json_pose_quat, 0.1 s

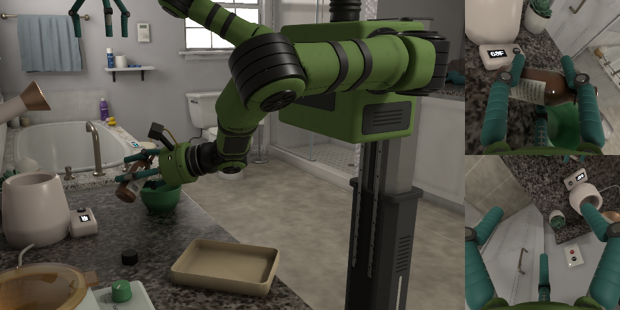R 503 -241 385, 0 0 -100, 0 100 0, 102. L 494 -128 104, 74 -62 -26, -20 -57 80, 55. Camera 671 736 377, -42 -87 -26, -90 44 -1
{"right": {"position": [0.503, -0.241, 0.385], "rotation": [0.000, 0.000, 1.000, 0.000], "gripper": 0.102}, "left": {"position": [0.494, -0.128, 0.104], "rotation": [0.452, 0.785, 0.110, 0.408], "gripper": 0.055}}

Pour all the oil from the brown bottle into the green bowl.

{"left": {"position": [0.494, -0.130, 0.104], "rotation": [0.440, 0.787, 0.077, 0.426], "gripper": 0.050}}
